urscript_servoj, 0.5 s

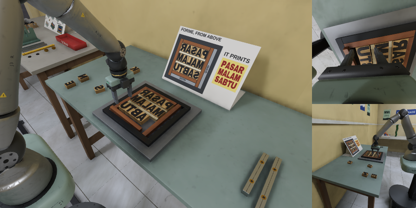R joints -6 23 4 117 -3 40 -72, 478 69 77, 0 0 -100, 99 -11 0, 62. Torso joints 485. Base. Camera 112 -468 587, 56 51 -66, 67 -74 -1
servoj([-0.0979, 0.4007, 0.0707, 2.0389, -0.0498, 0.7054, -1.2579])
rq_move(112)
set_torso([0.485])
set_base([0.000, 0.000, 0.0000])

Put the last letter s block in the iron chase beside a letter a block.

servoj([-0.3228, 0.4745, 0.0842, 1.9134, -0.0550, 0.7556, -0.9175])
